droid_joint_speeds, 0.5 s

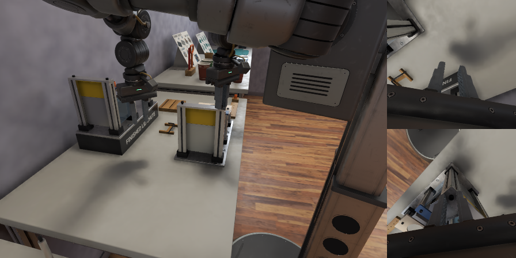R joints 116 -15 -108 124 -56 7 -120, 294 38 1029, 0 0 -100, 21 98 0, 20. L joints 101 25 -114 105 -69 5 141, 510 190 982, 0 0 -100, 46 89 0, 26. Torso joints 806. Base. Camera 14 666 1301, 46 -75 -47, -85 -53 1

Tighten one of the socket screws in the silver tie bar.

[0.05, -0.02, -0.05, 0.00, 0.08, 0.01, -1.35, 1.00, 0.00, 0.00, 0.00, 0.00, 0.00, 0.00, 0.00, 0.77, -0.002, 0.000, 0.000, 0.000]
